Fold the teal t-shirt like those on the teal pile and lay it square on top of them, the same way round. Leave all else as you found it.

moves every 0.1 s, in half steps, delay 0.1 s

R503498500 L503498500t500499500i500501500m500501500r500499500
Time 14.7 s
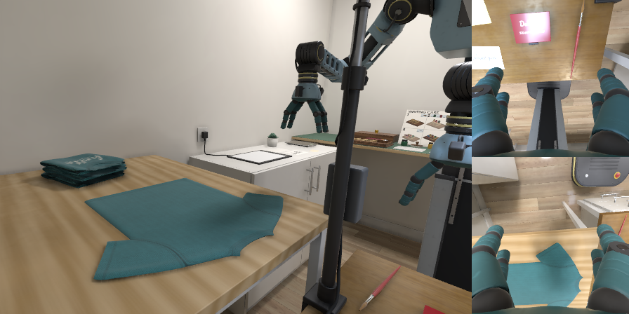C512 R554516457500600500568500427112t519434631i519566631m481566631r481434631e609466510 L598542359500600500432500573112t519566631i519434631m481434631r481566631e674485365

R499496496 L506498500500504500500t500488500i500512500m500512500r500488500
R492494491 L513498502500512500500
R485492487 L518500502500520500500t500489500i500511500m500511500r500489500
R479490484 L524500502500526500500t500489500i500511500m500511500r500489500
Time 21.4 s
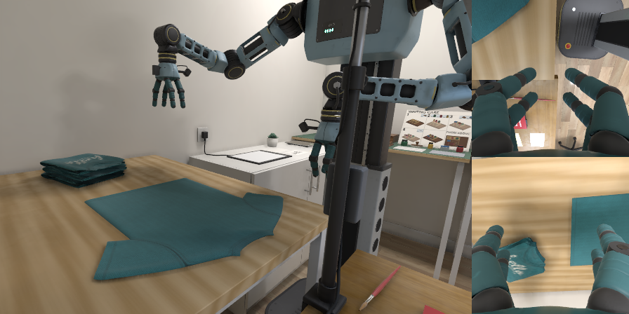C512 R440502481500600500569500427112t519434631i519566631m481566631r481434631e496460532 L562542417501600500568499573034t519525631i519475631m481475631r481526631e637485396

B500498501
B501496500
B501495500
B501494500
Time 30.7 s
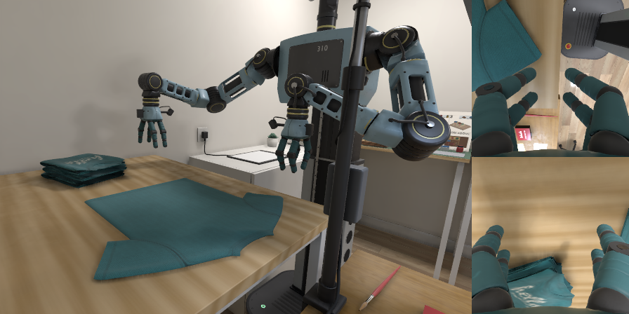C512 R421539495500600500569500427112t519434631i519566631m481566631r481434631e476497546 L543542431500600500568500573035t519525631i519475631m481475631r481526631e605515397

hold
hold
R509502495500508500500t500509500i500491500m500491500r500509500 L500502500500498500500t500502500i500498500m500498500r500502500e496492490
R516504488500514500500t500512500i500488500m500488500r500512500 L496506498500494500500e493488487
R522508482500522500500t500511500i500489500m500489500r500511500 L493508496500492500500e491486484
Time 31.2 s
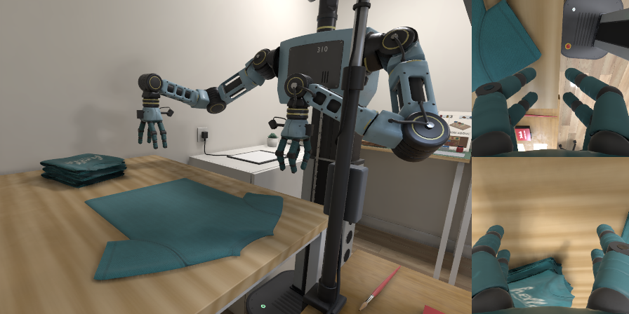C512 R421540495500600500568500427112t519436631i519564631m481564631r481436631e476498546 L542542431500600500568499573035t519526631i519474631m481474631r481526631e605515397

R526510478500526500500t500511499i500490499m500490499r500510499 L490510495500490500500e491488487
R531512477500532500500t500511500i500489500m500489500r500511500 L489512494500488500500e492490488
R533512474500534500500t500511500i500489500m500489500r500511500 L487512495500486500500e490490490
R535514470500538500500t500512500i500488500m500488500r500512500 L485514495500486500500e490490490
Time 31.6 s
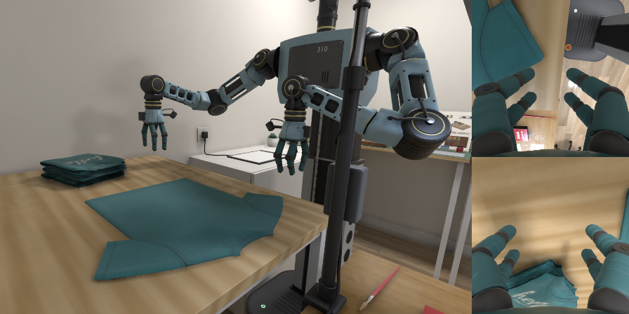C512 R424541492500600500558500419082t519452631i519550631m481550631r481450631e478500545 L541544431501600500564499577038t519527631i519473631m481473631r481527631e604513395

R538516467500540500500t500512500i500489500m500489500r500511500 L485514495501484501500e489490491
R539518466500542500500t500512500i500489500m500489500r500511500 L483514494500484503500e489490491
R541518465500544500500t500510500i500488500m500488500r500512500e512520486 L483516494500484503500e489492491
R541518465500546500500t500505500i500490500m500490500r500510500e507512490 L482516495499484501500e488492492
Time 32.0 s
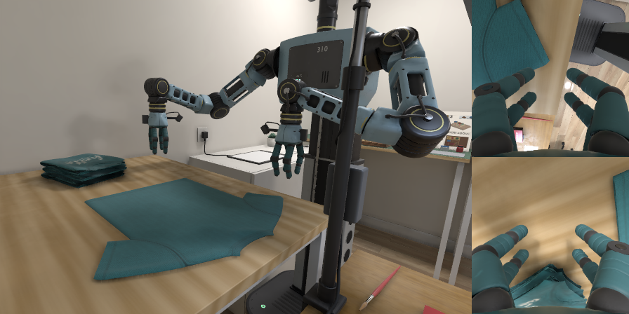C512 R430544486500600501537501407051t519468631i519536631m481536631r481464631e480505542 L538547430501600500557499582038t519527631i519473631m481473631r481527631e601511393

R542518463500546500500t500503500i500495500m500495500r500505500 L482516495500482500500e486492494
R544520465500548500500t500503499i500496499m500496499r500504499 L480518494500482500500e486496500
R544520462497548500500t500509498i500489497m500489497r500511497 L480518494501482501500e489500502
R545520463497548500500t500501500i500499500m500499500r500501500 L479518492501482501500
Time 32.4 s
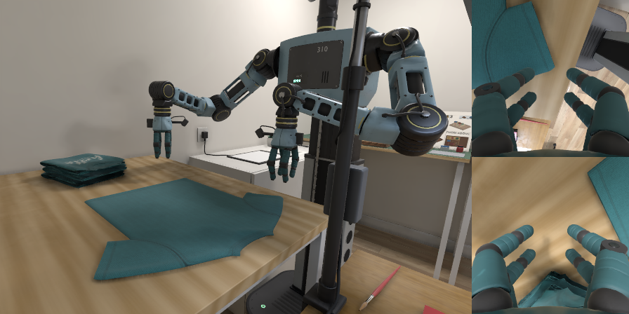C512 R436548481500600501512501401038t519473631i519528631m481528631r481472631e482508540 L534549429501600500549500587038t519527631i519473631m481473631r481527631e599510393

R545520461499548501500 L479518495500482503500
R544520462500548500500t500496501i500504501m500504501r500496501 L479516495499480501500
R544520462500548500500 L480516494499482501500
R542520463500546500500 L480516494500482500500
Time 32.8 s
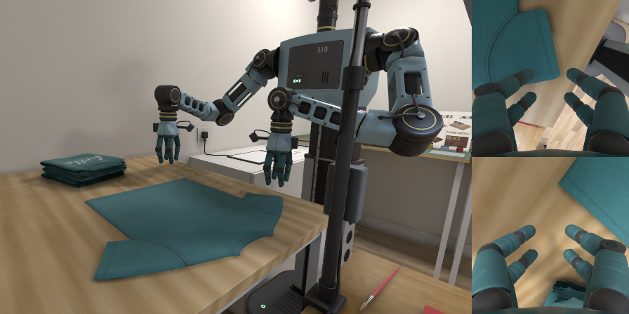C512 R442550475500600500489500401036t519474631i519526631m481526631r481474631e485511537 L531552428500600500541500591038t519527631i519473631m481473631r481527631e598511394

R542518463500546500500 L480516494500482500500
R542518466500544500500 L482516495500482500500
R541516467500544500500 L482516495499484501500
R539516469500540500500 L483514497500484503500
